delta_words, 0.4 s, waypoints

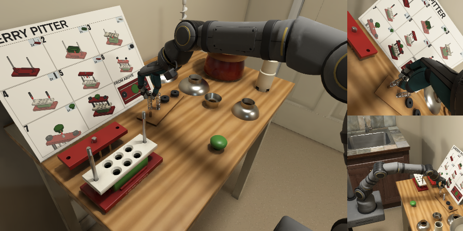R -49 364 551, 0 100 1, -88 -1 48, 6, tips 13 30 104, 21 48 105, 6 48 105. Base. Camera 456, 3 62 78, 100 -5 0

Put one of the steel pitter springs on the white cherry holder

R left 42 up 77 near 133 tipleft 1 close 6t500512496i498493497m499494497 B500500500
